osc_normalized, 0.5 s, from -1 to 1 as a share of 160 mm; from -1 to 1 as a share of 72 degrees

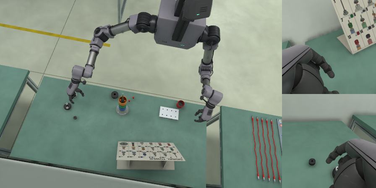R 474 -610 121, 23 30 -93, 74 -67 -4, 48, tips 15 3 125, 24 89 126, 5 43 74, -11 40 66, -27 38 59. L 469 278 160, -1 -30 -95, -99 -10 4, 14, tips 15 -26 125, 22 -67 126, 5 -43 74, -11 -40 66, -27 -37 59. Base. Camera 954 -193 1452, -42 3 -91, -15 98 10

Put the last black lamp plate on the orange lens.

[-0.006, -0.590, -0.241, 0.002, -0.004, -0.265, -0.01, 0.000, 0.000, 0.000, 0.000, 0.000, 0.000, 0.000, 0.000, 0.000, 0.000, 0.000, 0.000, 0.000, 0.000, 0.000, 0.000, 0.000, 0.000, 0.000, 0.000, 0.000, 0.71, 0.000, 0.000, 0.000, 0.000, 0.000, 0.000, 0.000, 0.000, 0.000, 0.000, 0.000, 0.000, 0.000, 0.000, 0.000, 0.000, 0.000, 0.000]
